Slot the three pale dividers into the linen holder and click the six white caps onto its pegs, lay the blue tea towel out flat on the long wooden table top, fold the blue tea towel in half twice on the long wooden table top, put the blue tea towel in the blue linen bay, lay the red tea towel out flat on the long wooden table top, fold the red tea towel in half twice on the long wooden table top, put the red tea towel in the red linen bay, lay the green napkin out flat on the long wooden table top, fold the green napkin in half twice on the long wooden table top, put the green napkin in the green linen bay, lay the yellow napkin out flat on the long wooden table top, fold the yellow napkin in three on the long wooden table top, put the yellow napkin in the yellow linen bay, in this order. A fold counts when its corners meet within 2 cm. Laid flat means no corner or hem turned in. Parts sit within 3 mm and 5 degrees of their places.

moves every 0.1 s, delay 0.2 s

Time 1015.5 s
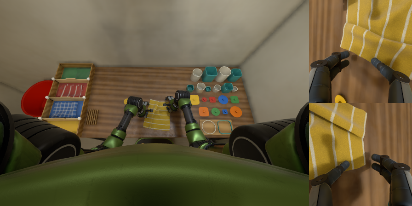C569 R525731340469584544500454589049t500466646i512533647m488533646e554653249 L483732328526586544500545411049t500533645i512467646m488467647e441652242 E500569

L477504494500498504500
L477504494500498504500
L477503494500498505500
L479503494
L482504494500499504500
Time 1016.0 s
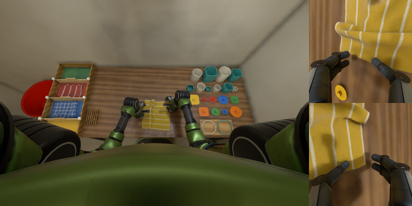C569 R525731340469584544500454589049t500466646i512533647m488533646e554653249 L476732327522587544501545411050t500534645i512467646m488467647e441652238 E500569

L487504495501499503500
hold
hold
hold
hold
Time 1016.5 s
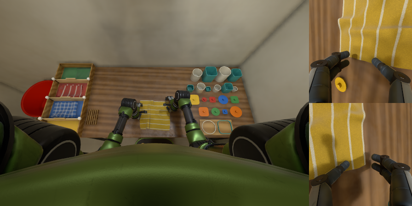C569 R525731340469584544500454589049t500466646i512533647m488533646e554653249 L470732326518588545500545411051t500535646i512467646m488467647e440652236 E500569

hold
L496504498
R501501499 L494503498
R501498498500500499500 L493500498t500508501
R501493497500501499500 L494495497
R500489492500501498500t500496500 L496491494
R499486486500501497500t500499500 L499488489500500501500t500505500
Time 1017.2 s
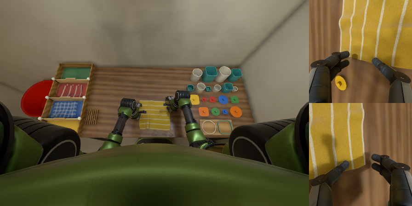C569 R525731340469584544500454589050t500465646i512533647m488533646e554653249 L469732326518588545500545411052t500536646i512467646m488467647e441652235 E500569

R499489473500502496500t500502499 L503489481t500500499
R498493459500502496500t500503499 L506492474500499501500t500494499
R498497449500503495500 L508497469t500493499
R497499444500503495500t500502500 L509499467501499501500
R498500444501503494500 L509501465t500497500
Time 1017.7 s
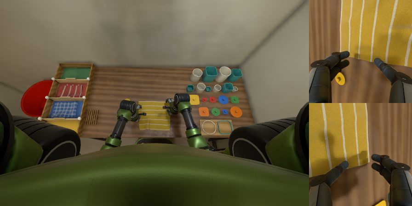C569 R525727331474586544500454589051t500465645i512533647m488533646e556652241 L470728319517588545500545411054t500538646i512467646m488467647e439651230 E500569

R498500443501503494500 L509500465500500501500
R499500443500503494500 L509500465500500501500
R499501445500503495500 L508500466500499501500
R500503456500502496500 L507502472500499501500
R500506469 L505505480
